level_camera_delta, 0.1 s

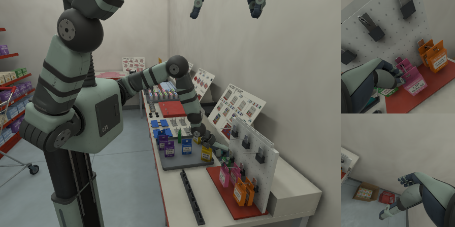R 89 -32 373, 0 100 0, 96 0 -28, 81, tips 13 -10 103, 18 89 104, 3 89 105, -11 90 102. L 243 564 766, 13 96 -26, -98 8 -20, 0, tips 13 -35 105, 20 -46 106, 5 -46 105, -8 -35 49. Base. Camera 1523, 0 38 93, 100 0 0

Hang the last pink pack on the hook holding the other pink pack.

R501500501 L514502502499499500500t501494498i499503499m500503499r500501500
